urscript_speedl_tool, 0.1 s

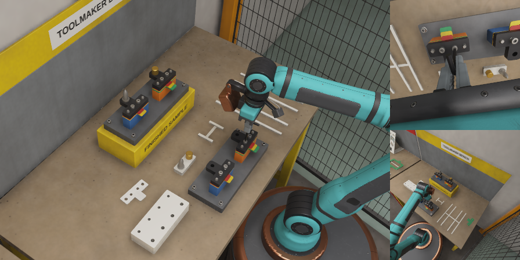R 244 1124 992, -1 100 0, -47 0 -88, 6. Camera 1292, 5 76 65, 100 -7 0

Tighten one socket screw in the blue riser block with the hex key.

speedl(in_tool([0.008, -0.051, 0.002, 0.00, -0.08, -0.13]), a=5)
rq_move(255)
